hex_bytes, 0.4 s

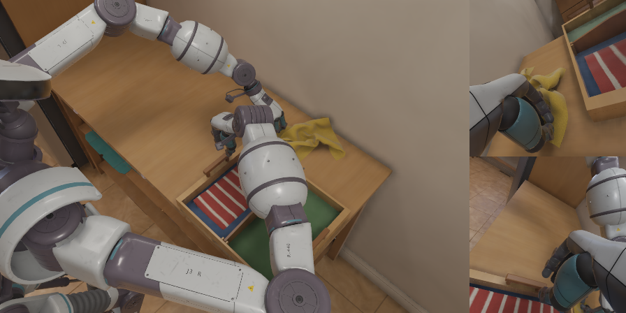R -38 930 712, 0 100 0, -50 0 86, 19, tips 21 39 153, 29 78 154, 6 78 155. L 114 1097 921, 2 100 -1, -89 3 45, 2, tips 23 -52 148, 30 -72 151, 6 -77 152. Base. Camera 1114, -1 81 59, 100 1 0

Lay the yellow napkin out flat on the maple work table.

800800800800800800D768008008008008008008008008007FE7F8800800800800C337E98D983680077A8308017BA824800800800
